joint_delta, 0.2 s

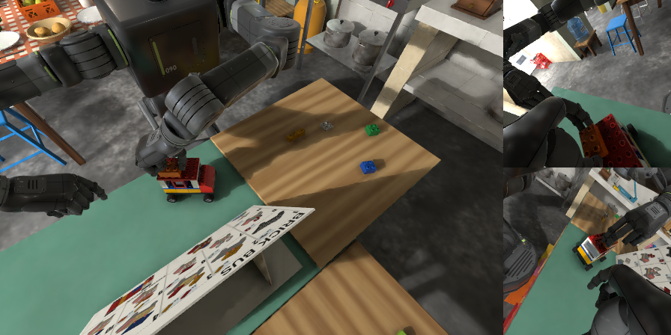R joints 113 89 -93 101 126 -87 -65, 369 -406 113, 0 0 -100, 17 98 0, 51, tips 15 1 124, 15 92 125, 6 43 74, -10 40 66, -22 39 59. L joints 105 -10 -83 60 124 -77 -57, 410 -206 136, 0 0 -100, 59 81 0, 42, tips 15 -18 124, 24 -75 125, 6 -75 125, -10 -42 56, -22 -42 51. Torso joints 206. Base. Camera 768 -229 592, -44 32 -84, 59 80 -1

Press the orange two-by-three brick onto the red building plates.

R500500500499500500499500t500500500i500501500m500500500r500500500l501500499 L495497502486506490495485t503469491i499518496m500515495r500500500l500500500 B500500500
